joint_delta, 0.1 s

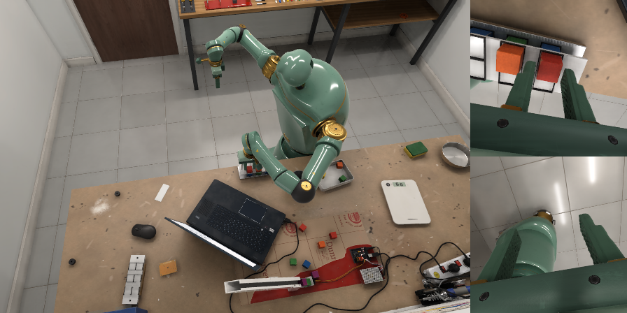R joints 137 88 -96 128 -126 136 8, 398 -392 912, 0 0 -100, -29 -96 0, 68. L joints 113 37 -88 119 131 -113 12, 472 128 839, 0 1 -100, 95 -30 0, 31. Torso joints 141. Base. Camera 846 709 2036, -24 -47 -85, -89 45 0

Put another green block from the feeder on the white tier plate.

L562497505487575479505500 B500500500
